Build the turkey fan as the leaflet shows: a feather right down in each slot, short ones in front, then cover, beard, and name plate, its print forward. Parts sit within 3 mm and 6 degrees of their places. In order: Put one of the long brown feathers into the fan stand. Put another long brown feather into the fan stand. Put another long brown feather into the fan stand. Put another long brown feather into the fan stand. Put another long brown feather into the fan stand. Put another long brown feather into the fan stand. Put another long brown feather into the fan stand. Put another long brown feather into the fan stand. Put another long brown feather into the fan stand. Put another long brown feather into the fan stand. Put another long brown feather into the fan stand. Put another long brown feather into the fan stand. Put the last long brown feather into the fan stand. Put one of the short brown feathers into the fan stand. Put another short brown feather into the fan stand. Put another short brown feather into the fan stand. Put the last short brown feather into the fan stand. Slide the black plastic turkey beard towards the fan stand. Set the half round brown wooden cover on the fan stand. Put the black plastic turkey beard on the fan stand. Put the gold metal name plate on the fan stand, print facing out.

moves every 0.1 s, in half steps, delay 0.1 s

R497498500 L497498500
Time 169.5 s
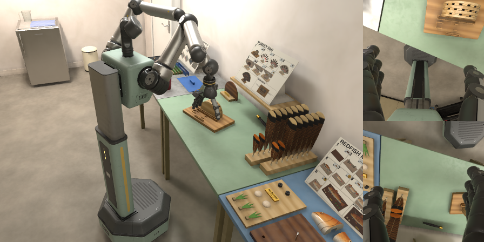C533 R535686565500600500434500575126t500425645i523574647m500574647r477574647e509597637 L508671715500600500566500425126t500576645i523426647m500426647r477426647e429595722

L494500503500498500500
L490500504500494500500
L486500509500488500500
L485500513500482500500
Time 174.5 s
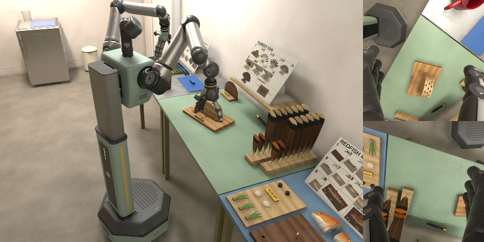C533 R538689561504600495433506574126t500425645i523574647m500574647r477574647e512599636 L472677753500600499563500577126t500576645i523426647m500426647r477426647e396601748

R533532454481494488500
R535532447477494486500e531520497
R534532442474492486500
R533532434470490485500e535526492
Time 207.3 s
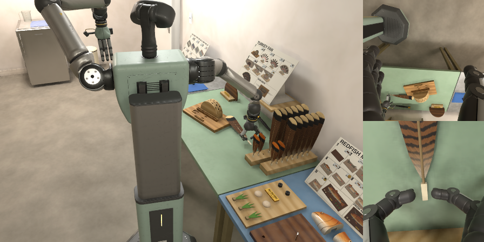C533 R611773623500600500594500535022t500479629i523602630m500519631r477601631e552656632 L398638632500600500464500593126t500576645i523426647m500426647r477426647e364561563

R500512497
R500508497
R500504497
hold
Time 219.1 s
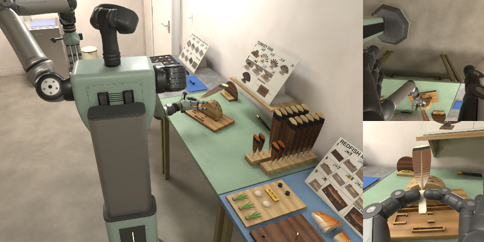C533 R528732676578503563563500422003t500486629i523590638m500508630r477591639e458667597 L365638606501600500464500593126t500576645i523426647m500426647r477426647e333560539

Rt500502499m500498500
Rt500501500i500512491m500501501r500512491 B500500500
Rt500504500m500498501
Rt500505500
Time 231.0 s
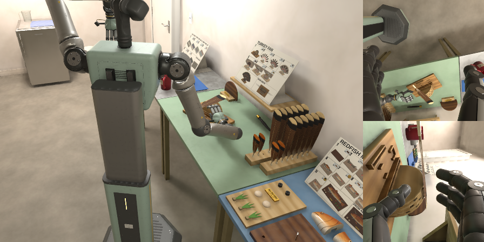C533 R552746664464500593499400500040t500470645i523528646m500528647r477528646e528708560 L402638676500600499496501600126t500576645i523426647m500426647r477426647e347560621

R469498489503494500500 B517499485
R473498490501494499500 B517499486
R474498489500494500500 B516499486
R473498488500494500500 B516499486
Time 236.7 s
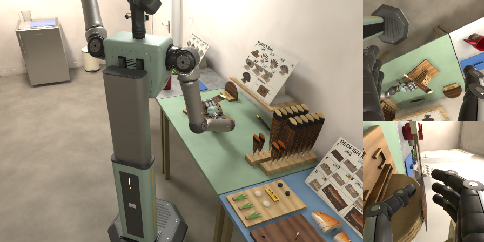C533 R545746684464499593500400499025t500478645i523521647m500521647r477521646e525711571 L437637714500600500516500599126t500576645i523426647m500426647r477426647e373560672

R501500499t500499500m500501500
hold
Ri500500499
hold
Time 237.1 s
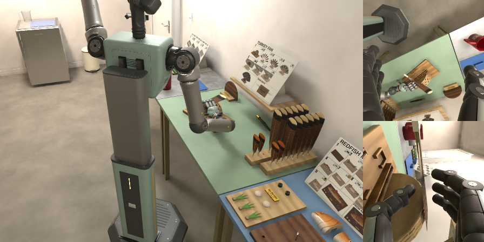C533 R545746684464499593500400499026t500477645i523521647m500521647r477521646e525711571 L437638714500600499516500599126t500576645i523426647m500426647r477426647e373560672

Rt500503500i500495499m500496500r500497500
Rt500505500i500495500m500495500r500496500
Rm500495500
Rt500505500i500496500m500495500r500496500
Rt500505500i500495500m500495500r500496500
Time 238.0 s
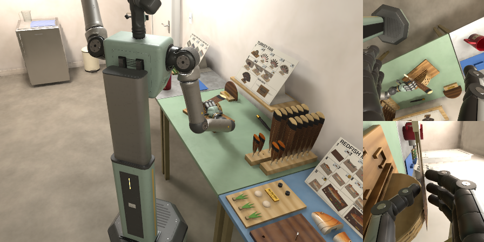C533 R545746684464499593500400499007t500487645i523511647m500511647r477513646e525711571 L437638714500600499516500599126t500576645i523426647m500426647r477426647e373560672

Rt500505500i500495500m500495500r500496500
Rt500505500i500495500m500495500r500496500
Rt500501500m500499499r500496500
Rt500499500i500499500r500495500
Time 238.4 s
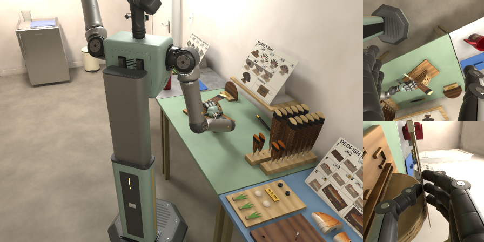C533 R545746684464499593500400499000t500490645i523506647m500507647r477509647e525711571 L437638714500600500516500599126t500576645i523426647m500426647r477426647e373560672

Rt500504498i500499499m500497498r500499499
Rt500508497i500497499m500495499r500499499
Rt500511496i500496498m500494499r500499499
Rt500510496
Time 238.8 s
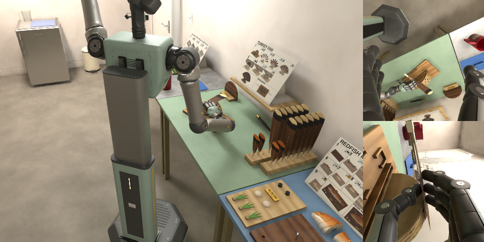C533 R545746684464499593500400499000t500491645i523506647m500507647r477509646e525711571 L437638714500600499516500599126t500576645i523426647m500426647r477426647e373560672

R496494499500498497500i500496498m500494498r500496499
R494484500r500496498
R493470502500496494500
R489458503501494490500
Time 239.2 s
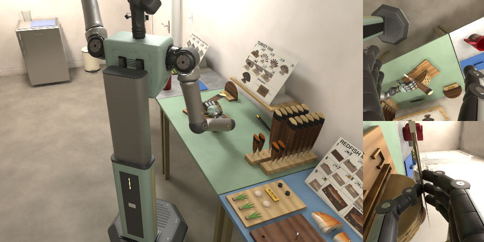C533 R545744684463500593498400499000t500491645i523505647m500507647r477508646e525711570 L437638714500600499516500599126t500576645i523426647m500426647r477426647e373560672

R485452510503492483500
R481452523502488477500
R478462534504486473500
R479478541504486473500
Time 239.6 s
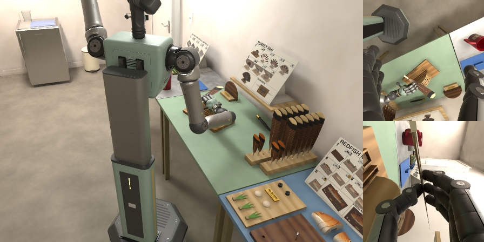C533 R541734689455505589481402497000t500491645i523506647m500507647r477508646e527710571 L437637714500600500516500599126t500576645i523426647m500426647r477426647e373560672

R479490544502484472500m500493497
R479492547504484470500
R481490546504486470500
R479490544504486470500e526494545
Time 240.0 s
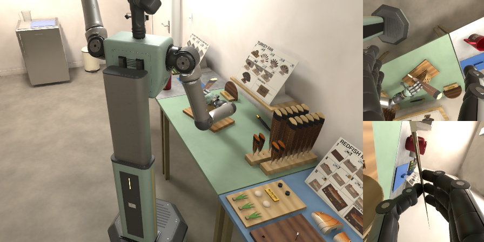C533 R537733698448512585464407492000t500491645i523506647m500506647r477508646e532710576 L437638714500600499516500599126t500576645i523426647m500426647r477426647e373560672

R478490543502484472500
R477490544501484470500
R478488546502486469500
R478488546504486470500
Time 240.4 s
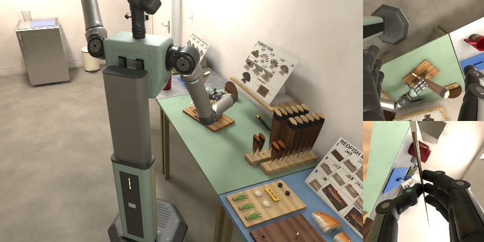C533 R532731710443524578443419484000t500491645i523506647m500506647r477508646e539707588 L437637714500600500516500599126t500576645i523426647m500426647r477426647e373560672

R479490544502484472500
R481492543502484472500
R482496541504486470500
R485500538504486470500
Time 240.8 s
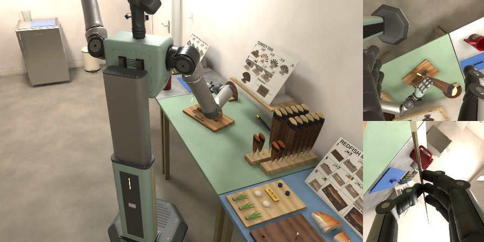C533 R527730719440535572430434474000t500491645i523506647m500506647r477508646e545703598 L437638714500600500516500599126t500576645i523426647m500426647r477426647e373560672

R489502537504486470500
R492506534501486470500
R492508534501484470500
R493510533504484470500
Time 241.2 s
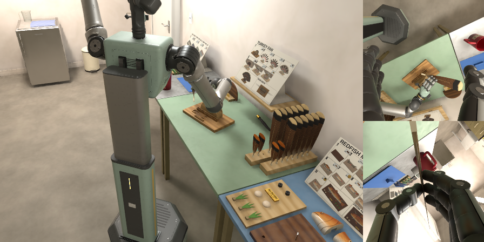C533 R526731726441546567421449466000t500491645i523506647m500506647r477508646e548700606 L437637714500600500516500599126t500576645i523426647m500426647r477426647e373560672

R496512530504486470500
R495512528504486470500t500508496m500492496r500497499
R493512530502486472500
R493514530501484470500
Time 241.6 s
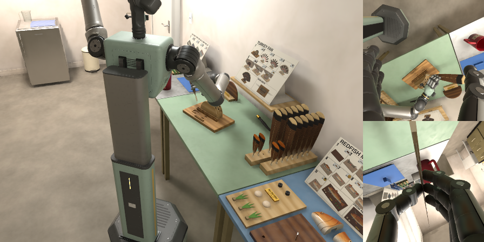C533 R525735734445556562417468455000t500491645i523505647m500506647r477508646e551695615 L437638714500600500516500599126t500576645i523426647m500426647r477426647e373560672

R495514528504484470500
R499514527504486470500
R505516518502488472500e493482535
R514516508502490477500
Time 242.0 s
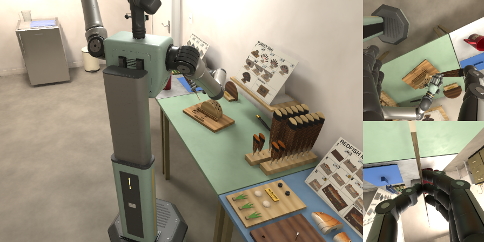C533 R525739740452566557417487445000t500491645i523505646m500506647r477508646e551689624 L437638714500600500516500599126t500576645i523426647m500426647r477426647e373560672

R517514500503492483500
R514510497501494487500
R510506496500496492500
hold
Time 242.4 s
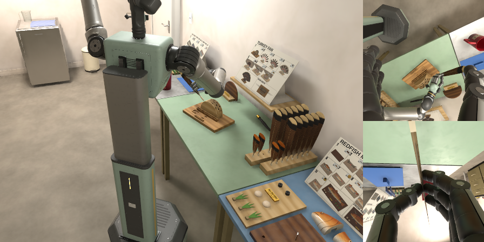C533 R528742741457571555420498440000t500491645i523505646m500506647r477508646e552687627 L437637714500600500516500599126t500576645i523426647m500426647r477426647e373560672

hold
hold
R500498497499498501500
R501500496496496504500
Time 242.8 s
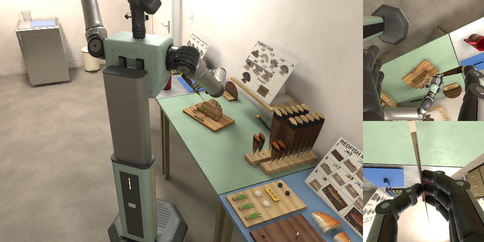C533 R529742741456572554420497440000t500491645i523505646m500506647r477508646e552686627 L437638714500600499516500599126t500576645i523426647m500426647r477426647e373560672

R506500494493494507500
R507500493493494510500
R506500494493494510500
R503498494494496506500
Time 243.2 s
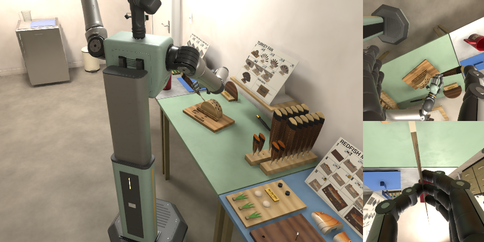C533 R530743740450571549423489437000t500491645i523505646m500506647r477508646e552682632 L437638714500600500516500599126t500576645i523426647m500426647r477426647e373560672

R501496496497498503500
hold
hold
hold
hold
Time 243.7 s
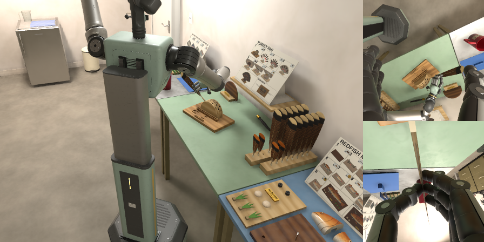C533 R530743739448571547424487436000t500491645i523505646m500506647r477508646e552681634 L437637714500600500516500599126t500576645i523426647m500426647r477426647e373560672

R500500494
R503500491
R507500490
R506500491t500508497i500497499m500491496
R504502490
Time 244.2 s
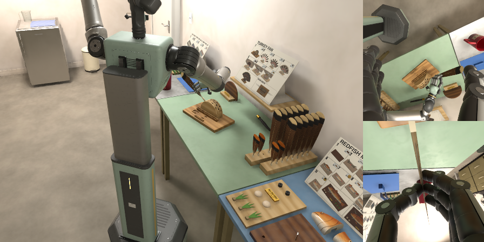C533 R531743738448571547424487436000t500491645i523505646m500506647r477508646e553681633 L437638714500600499516500599126t500576645i523426647m500426647r477426647e373560672

R504502490
R504502490
R504502490
R504502490
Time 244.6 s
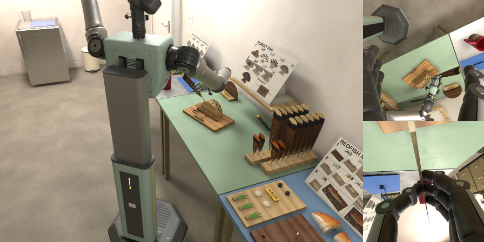C533 R532744737448571547424487436000t500491645i523505647m500506647r477508646e554681632 L437638714500600499516500599126t500576645i523426647m500426647r477426647e373560672

R504502490
R504500490
R504500490
R503502491
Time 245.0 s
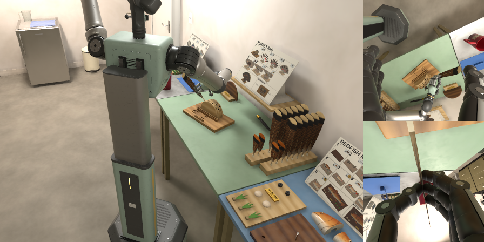C533 R534745735448571547424487436000t500491645i523505647m500506647r477508646e554682630 L437638714500600499516500599126t500576645i523426647m500426647r477426647e373560672

R503502491
R504502490
R504500490
R504500490
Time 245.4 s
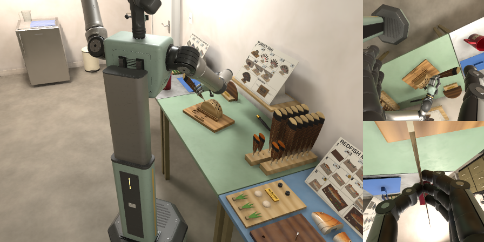C533 R535746734448571547424487436000t500491645i523505647m500506647r477508646e555683629 L437638714500600499516500599126t500576645i523426647m500426647r477426647e373560672

R504500490
R504502490
R503502491
R497498497
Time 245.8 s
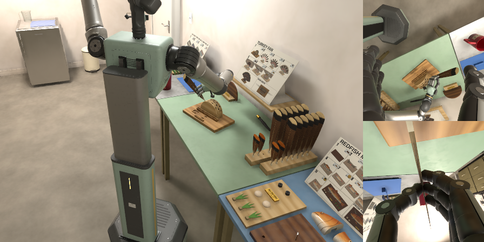C533 R536747733448571548424487436000t500491645i523505647m500506647r477508646e556683628 L437637714500600499516500599126t500576645i523426647m500426647r477426647e373560672

hold
hold
hold
hold
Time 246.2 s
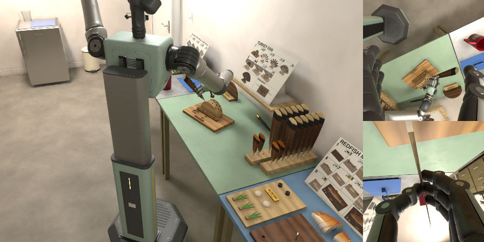C533 R535747733448571547424487436000t500491645i523505647m500506647r477508646e556683628 L437638714500600499516500599126t500576645i523426647m500426647r477426647e373560672

hold
Rt500508496i500499499m500492496r500498499
Rt500503499i500499500m500496499r500499500
Rt500499500i500501500m500501500r500501500
hold
Rt500499500i500501500
Rt500499500i500501500m500501500r500501500
Rt500498500i500502500m500502500r500502500
Rt500494500i500507500m500506500r500506500
Rt500492500i500510500m500509500r500509500
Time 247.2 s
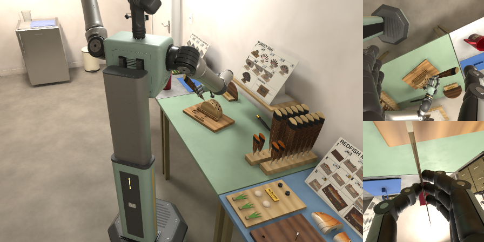C533 R535747733448571547424487436003t500488646i523507647m500509647r477511647e556683628 L437637714500600500516500599126t500576645i523426647m500426647r477426647e373560672

Rt500492500i500511500m500509500r500509500
Rt500494499m500507500r500505500
hold
hold
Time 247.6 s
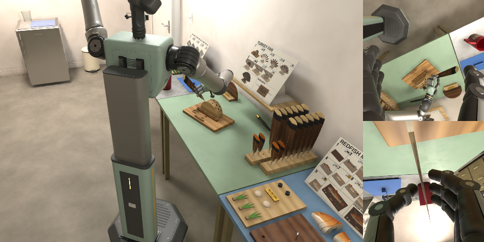C533 R535747733448571547424487436019t500481645i523517647m500517647r477519646e556683628 L437637714500600499516500599126t500576645i523426647m500426647r477426647e373560672

hold
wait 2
R504492493
R510484487
R518474481
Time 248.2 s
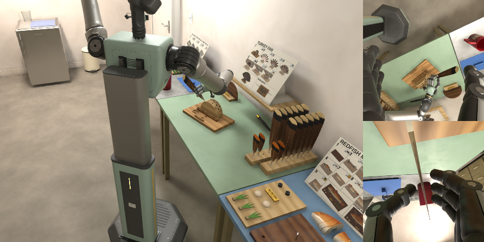C533 R536746732448571547424487436022t500479645i523519647m500519647r477519647e556683627 L437638714500600499516500599126t500576645i523426647m500426647r477426647e373560672

R522466477
R524460470499500499500
R529452464497500497500
R535440456496500493500e550470468
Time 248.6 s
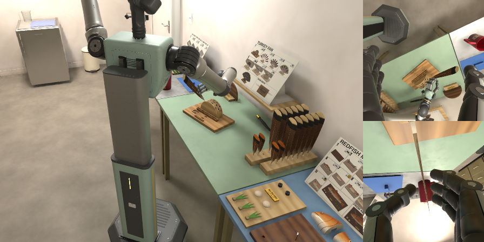C533 R541738727449572547424488437022t500479645i523519647m500519647r477519647e562682621 L437637714500600499516500599126t500576645i523426647m500426647r477426647e373560672

R536434449496500490500t500501500i500499500m500499500r500499500e569450461
R537430444493498490500e572440458
R537428441493498490500e569432461
R539430440493500490500e563426461
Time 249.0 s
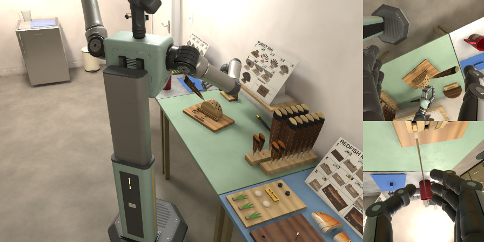C533 R550724716455577544423491437021t500480645i523519647m500519647r477519646e577671611 L437638714500600499516500599126t500576645i523426647m500426647r477426647e373560672

R540428439493500490500t500499500e556418460
R540430439493500490500t500500501e550416460
R540432439493500490500e543416458
R543436436494500492500t500501500e537418453
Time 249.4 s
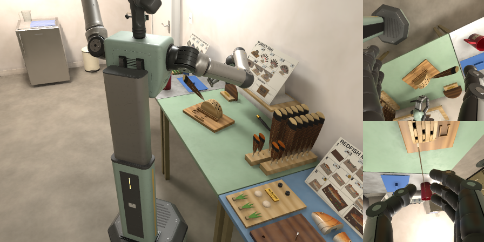C533 R559710703461583540422494438021t500479645i523518647m500518647r477519646e589653600 L437638714500600499516501599126t500576645i523426647m500426647r477426647e373560672

R544440434497500492500e529424444
R546448430498502493500
R544452426500504497500
R544460423501504499500
